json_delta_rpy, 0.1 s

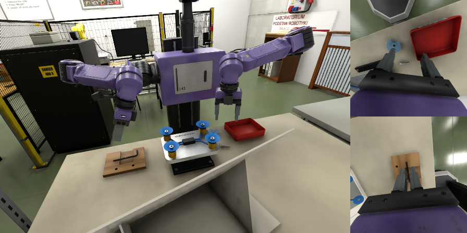R 378 -373 915, 2 -40 -92, -100 -3 0, 14. L 352 70 894, 0 1 -100, 47 88 1, 68. Camera 898 -253 1254, -85 16 -49, 22 97 -7

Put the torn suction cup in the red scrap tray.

{"right": {"position": {"x": -2.7, "y": -3.1, "z": 13.8}, "rotation": {"roll": 2.7, "pitch": 0.0, "yaw": 0.0}}, "left": {"position": {"x": -3.7, "y": -12.0, "z": -7.8}}}
